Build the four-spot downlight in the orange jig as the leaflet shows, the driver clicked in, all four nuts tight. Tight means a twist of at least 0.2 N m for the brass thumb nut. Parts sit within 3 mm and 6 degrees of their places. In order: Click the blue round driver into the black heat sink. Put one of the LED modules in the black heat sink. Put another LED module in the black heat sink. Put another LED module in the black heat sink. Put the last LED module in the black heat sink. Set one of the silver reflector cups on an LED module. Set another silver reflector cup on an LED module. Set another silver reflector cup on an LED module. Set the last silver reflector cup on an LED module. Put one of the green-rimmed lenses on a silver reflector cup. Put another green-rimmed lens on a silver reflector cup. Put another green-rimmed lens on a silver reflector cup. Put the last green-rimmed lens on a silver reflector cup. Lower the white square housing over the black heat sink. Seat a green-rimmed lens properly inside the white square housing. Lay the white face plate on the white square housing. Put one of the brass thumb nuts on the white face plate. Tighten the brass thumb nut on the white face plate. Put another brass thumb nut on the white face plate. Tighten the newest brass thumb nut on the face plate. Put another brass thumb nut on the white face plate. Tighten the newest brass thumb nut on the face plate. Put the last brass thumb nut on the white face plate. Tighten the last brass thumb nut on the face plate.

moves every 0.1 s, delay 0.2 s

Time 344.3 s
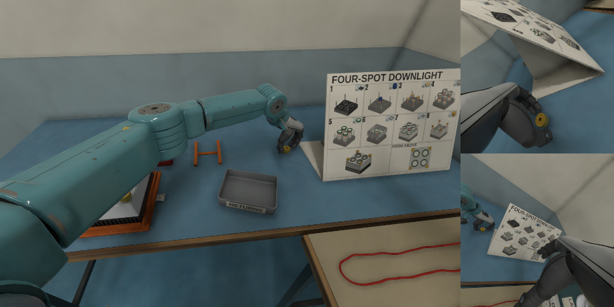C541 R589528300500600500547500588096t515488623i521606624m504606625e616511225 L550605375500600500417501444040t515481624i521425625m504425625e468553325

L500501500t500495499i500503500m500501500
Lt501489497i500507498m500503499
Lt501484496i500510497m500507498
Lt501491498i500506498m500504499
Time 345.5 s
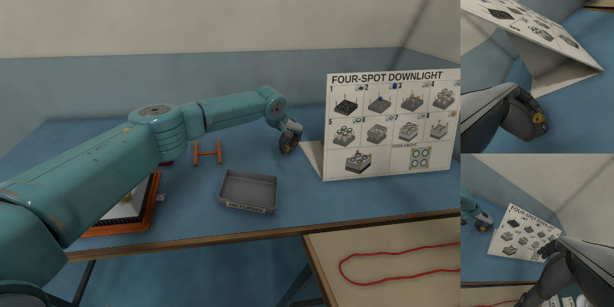C541 R589528300500600500547500588096t515488623i521606624m504606625e616511225 L550606375500600500417501444016t516468623i521437624m504435625e468553325

L494485496500502500500e489490505
L486471492500504500500e477483509
L473466486500507500500
L463469481499509500500
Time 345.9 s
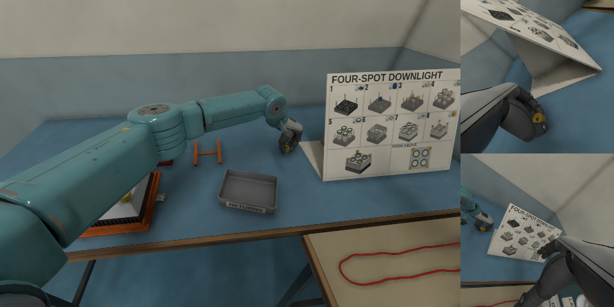C541 R589528300500600500547501588096t515488623i521606624m504606625e616511225 L548602374500600501416501446016t516467623i521437625m504435625e463550326

L456472479499510500500
L452476479499511500500
L451480477499511501500
L451482476499511501500e447493492
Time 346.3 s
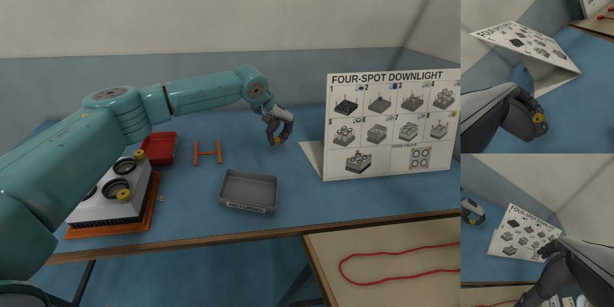C541 R589528300500600500547500588096t515488623i521606624m504606625e616511225 L535591368501600501411501455016t516467623i521437625m504435625e447547329

L451483475499511500500e450493489
L451484474499510500500e453495486
L451486475499510501500e453496482
L451488476499511501500
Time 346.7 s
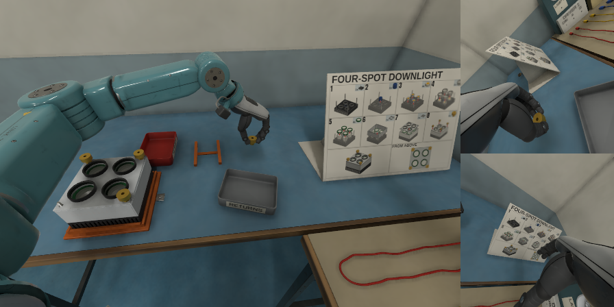C541 R589528300500600500547501588096t515488623i521606624m504606625e616511225 L514583358501600501405501470016t516467623i521437625m504435625e424544326

L451489476499511500500
L450490474499511500500
L449490474499511501500
L450491474499511501500
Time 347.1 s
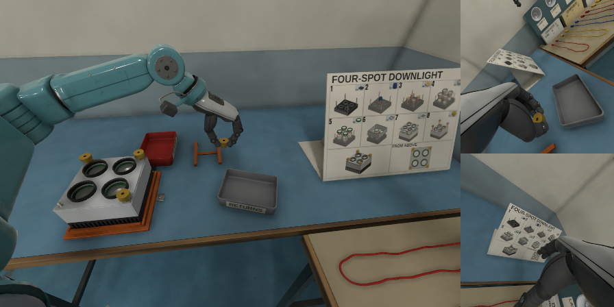C541 R588528300500600500547501588096t515488623i521606624m504606625e616511225 L494577347501600501401501484016t516467623i521437625m504435625e405543317

L450491474499511500500
L449491475499511500500
L448492476499511501500
L449494477499511501500
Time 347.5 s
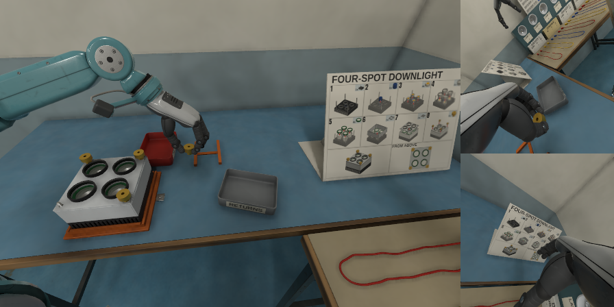C541 R588528300500600500547500588096t515488623i521606624m504606625e616511225 L470573335501600501400501501016t516467623i521438624m504435625e386541299

L448495477499511500500
L448496476500511500500e480499458
L448496476500510501500e484501460
L449496476499510501500e487501461
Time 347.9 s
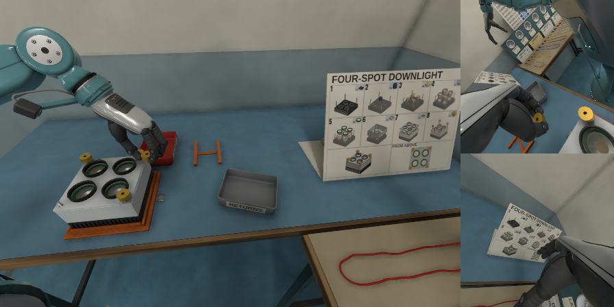C541 R588528300500600500547500588096t515488623i521606624m504606625e616511225 L451571326501600500401500515016t516467623i521438624m504435625e378539286

L449498475499511501500e490501463
L450501475499511501500e492502463
L452506477499510500500e495503467
L457510480499509500500t500488497m500507497
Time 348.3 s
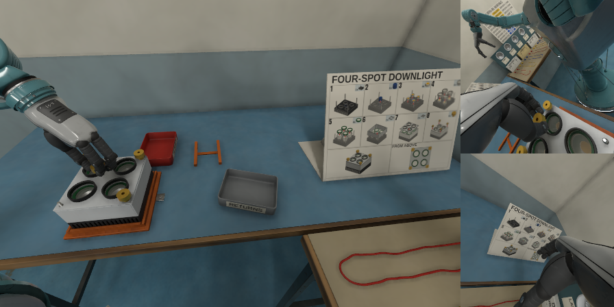C541 R589528300500600500547500588096t515488623i521606624m504606625e616511225 L427570314500600501405500532016t516467623i521438624m504435625e371540265

L469515486500507501500
L482518492500505501500
L492514496
L498507499
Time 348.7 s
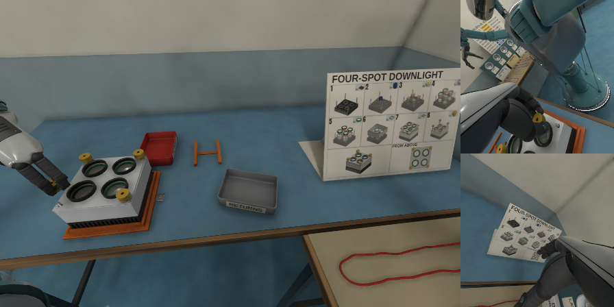C541 R588527300500600500547500588096t515488623i521606624m504606625e616511225 L412574307500600501409500542016t516468624i521438624m504435625e370541255

L500503500
hold
hold
hold
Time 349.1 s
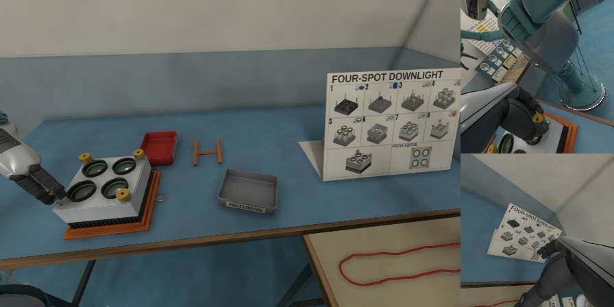C541 R588527300500600500547500588096t515488623i521606624m504606625e616511225 L411578306500600500410500543016t516468624i521438624m504435625e370541254

L500501498
L500503497
L500503498
L501503499
L501503500
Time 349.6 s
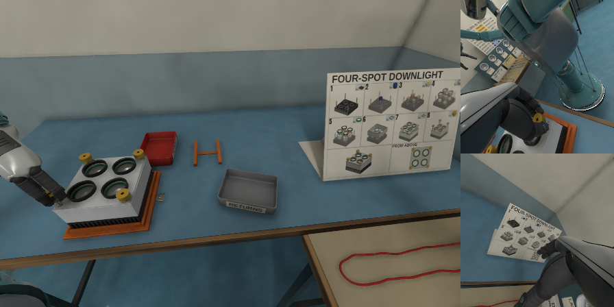C541 R588527300500600500547500588096t515488623i521606624m504606625e616511225 L411578305500600500410500543016t516468624i521438624m504435625e370541254

L500503500
L500503500
L500502500
L500501500
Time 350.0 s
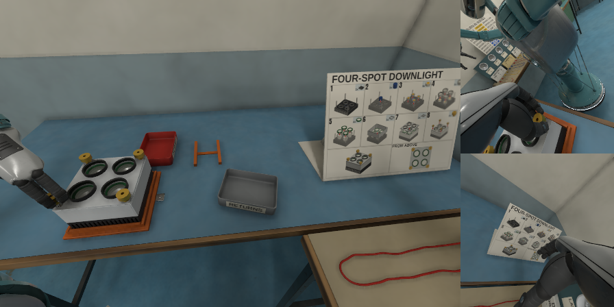C541 R588527300500600500547500588096t515488623i521606624m504606625e616511225 L411580305500600500410500543016t516468624i521438624m504435625e370541253

hold
hold
L500501500
L500503500t499491497i500504499m500505498
L500503500t500497499i500501499m500502499
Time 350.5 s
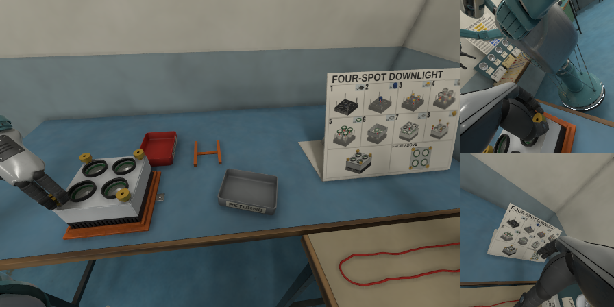C541 R588527300500600500547500588096t515488623i521606624m504606625e616511225 L411580305500600500410500543016t516468624i521438624m504436625e370541253

L500502500t500501500i500499500m500499500
Lt500501500i500499500m500499500
Lt500502500i500498500m500498500
Lt500502500i500497500m500498500
Lt500507500i500494500m500494500
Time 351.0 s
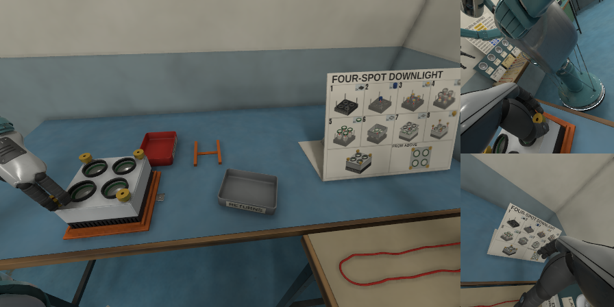C541 R588527300500600500547500588096t515488623i521606624m504606625e616511225 L411581305500600500410500543019t516469624i521436624m504434625e370541253

Lt500513500i500488501m500489500
Lt500513501i500488501m500489501
Lm500493500
Lt500505500i500496500
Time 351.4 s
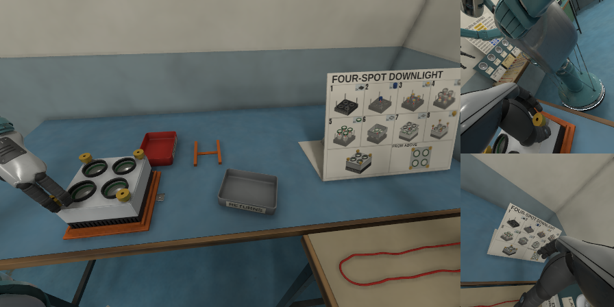C541 R588527300500600500547500588096t515488623i521606624m504606625e616511225 L411581305500600500410500543037t515479624i521427625m504425625e370541253

hold
hold
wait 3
L508499498
L515498498
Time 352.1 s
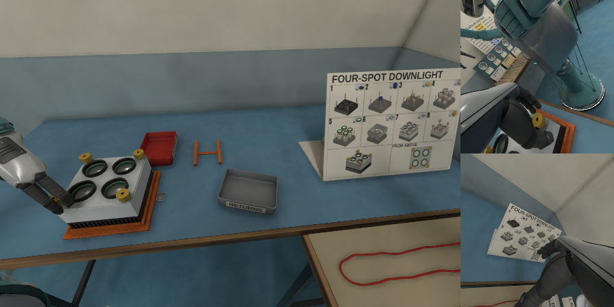C541 R588527300500600500547500588096t515488623i521606624m504606625e616511225 L411581305500600500410500543050t515486624i522421625m504421625e370541253

L518498501
L517500505
L517501503t499498500
L518500497t500496500
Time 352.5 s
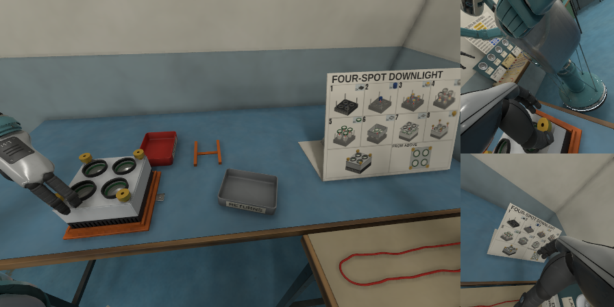C541 R588527300500600500547500588096t515488623i521606624m504606625e616511225 L417581306500600500410500543053t516489624i522421625m504421625e370541256

L515499490t500493500
L510500486t502491500
L502500483t505492500
L495500484t506494500e499505482
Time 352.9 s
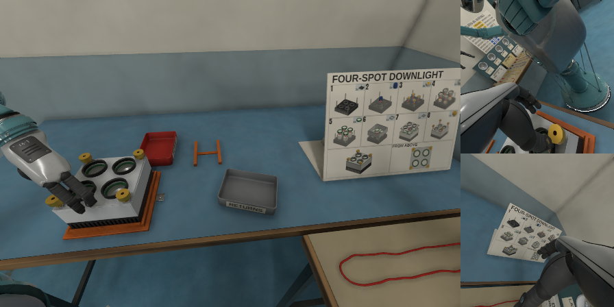C541 R588527300500600500547500588096t515488623i521606624m504606625e616511225 L423581305500600501410500544054t511490624i522421625m504421625e370540257

L488500488t507498500
L484501494t505502501
L484501502t502504501
L486500509t499505500
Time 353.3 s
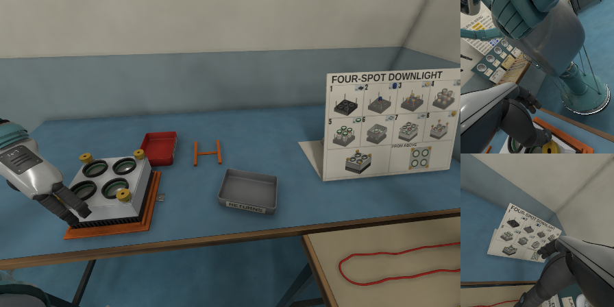C541 R588528300500600500547500588096t515488623i521606624m504606625e616511225 L422581299500600500410500544044t516480624i522421625m504421625e370542251

L491500514t497506500
L496501517t495507500
L504501516t494506500
L512500512t493502500
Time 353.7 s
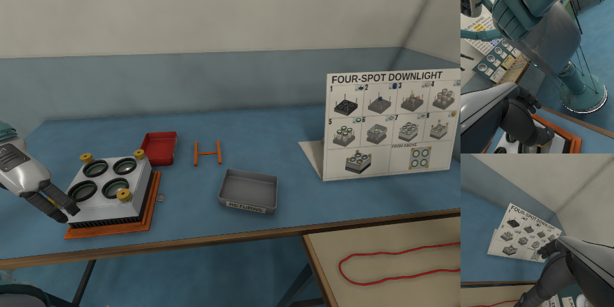C541 R589528300500600500547500588096t515488623i521606624m504606625e616511225 L416581302500600500410500543046t520482624i522421625m504421625e370542251

L516500505t495499500
L517500498t497496500
L514499491t499496500
L510499486t502494500
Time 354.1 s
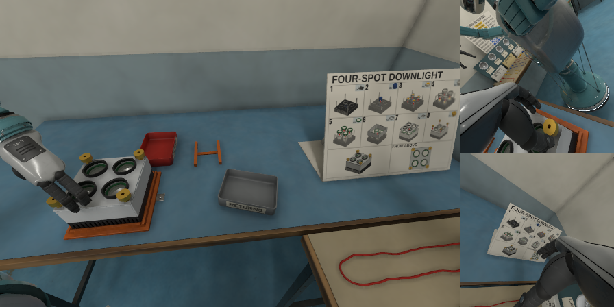C541 R589528300500600500547500588096t515488623i521606624m504606625e616511225 L420581306500600500410500543055t513491624i522421625m504421625e370541257

L502499484t504495500
L495499484t506495500
L488500488t508498500
L484501494t508502501
